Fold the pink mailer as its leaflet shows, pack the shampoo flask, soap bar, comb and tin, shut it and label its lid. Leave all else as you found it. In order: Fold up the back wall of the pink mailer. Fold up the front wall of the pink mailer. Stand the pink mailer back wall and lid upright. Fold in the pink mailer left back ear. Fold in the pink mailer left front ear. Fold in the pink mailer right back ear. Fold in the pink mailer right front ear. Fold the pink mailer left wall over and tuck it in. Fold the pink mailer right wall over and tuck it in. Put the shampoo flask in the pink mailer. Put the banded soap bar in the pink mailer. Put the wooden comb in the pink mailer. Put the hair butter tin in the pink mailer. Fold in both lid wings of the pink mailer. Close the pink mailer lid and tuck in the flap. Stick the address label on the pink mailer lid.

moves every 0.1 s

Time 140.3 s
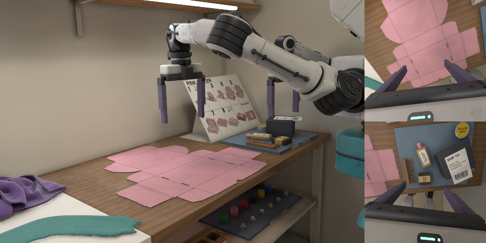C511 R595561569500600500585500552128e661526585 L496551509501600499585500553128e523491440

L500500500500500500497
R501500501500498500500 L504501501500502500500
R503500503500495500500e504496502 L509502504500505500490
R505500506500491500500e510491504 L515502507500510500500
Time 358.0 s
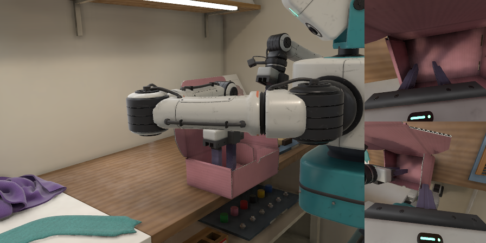C511 R561558506479595477566531568000e635522554 L524594473501600499570500571049e478528413

R486501497505500496500
R487502497505500496500
R487502497504500496500
R488503496505501495500
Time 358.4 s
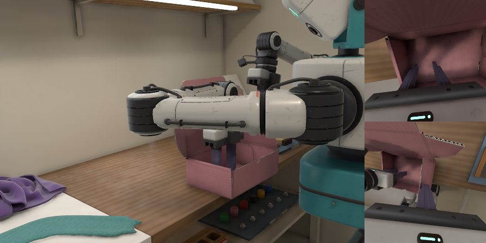C511 R555558504486598485568520570000e623519553 L524594473500600499570500571049e478528413

R488504495506500494500
R489505495507500494500
R490506495507500494500
R491509495505500495500e480489492
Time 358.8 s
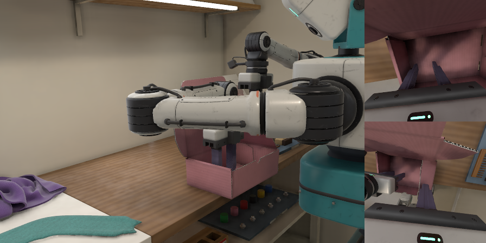C511 R551560501497600495570506571000e609515549 L524594473500600500570500571049e478528413

R493511496504500496514e487487493
R497512499503500498510
R499512501501500499526
R502512503
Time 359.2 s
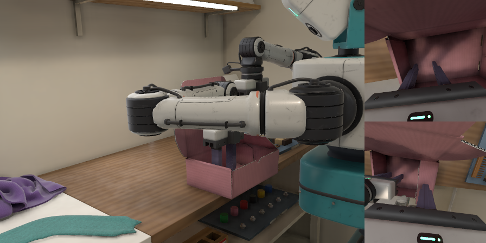C511 R549564500500600500570500571000e605512547 L524594473501600500570500571049e478528413

R503511505500500500540
R504510506
R504509506500500499540
R503509506499500499540
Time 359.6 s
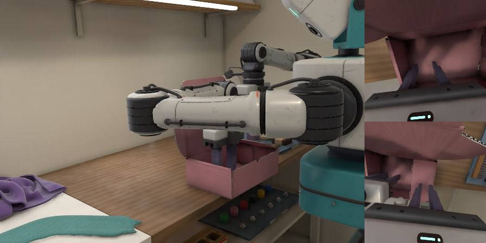C511 R551568502501600500570499571032e608515549 L524594473501600500570500571049e478528413

R503508506499500500528
R502506505
R501504503
R500503503
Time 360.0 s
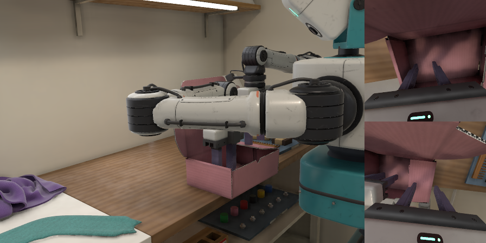C511 R552570504500600499570500572060e610516550 L524594473501600500570500571049e478528413

R500502502
hold
hold
R499503501
R499505501
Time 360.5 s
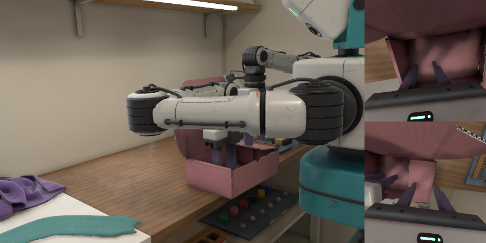C511 R552571504500600499570500571060e610517550 L524594473501600500570500571049e478528413

R499507502
R499508502500500500503
R499509502
R498509501501500499496
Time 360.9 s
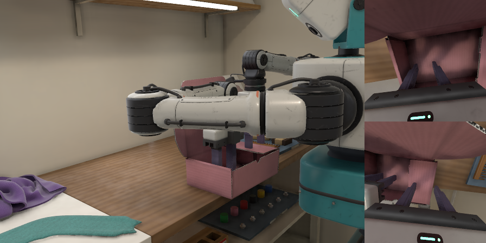C511 R552574504500600499570500572063e611518550 L524594473501600500570500571049e478528413

R498508501500500499496
R498508501
R500509502500501500497
R500509501
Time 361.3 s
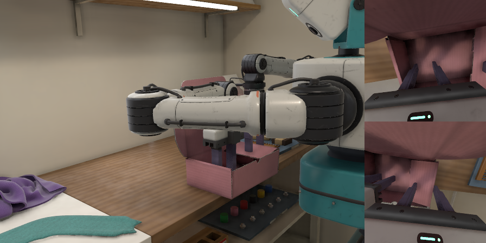C511 R552577504500600499570500571056e610520550 L524594473500600500570500571049e478528413

R500510501501500500496e500500500
R500510501500500499496
R500509502500500499496
R500510502
